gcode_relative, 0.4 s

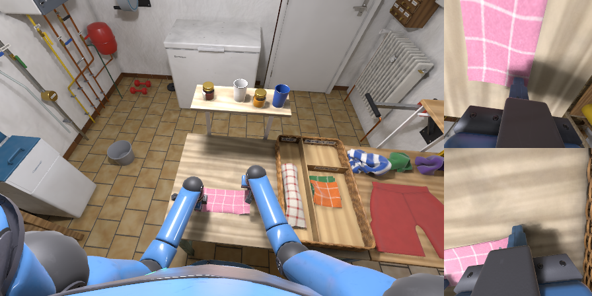R 520 -90 23, 21 0 -98, 0 -100 0, 0. L 402 148 14, 0 0 -100, -100 0 0, 0. Base. Head 6 54. Camera 102 7 918, 58 6 -81, 10 -99 0

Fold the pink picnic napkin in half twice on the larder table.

T1 G91 G1 X-0.2 Y1.9 Z-4.3 A0.0 B0.0 C0.0 S3.0
T2 G91 G1 X0.0 Y0.0 Z0.0 A0.0 B0.0 C0.0 S3.1
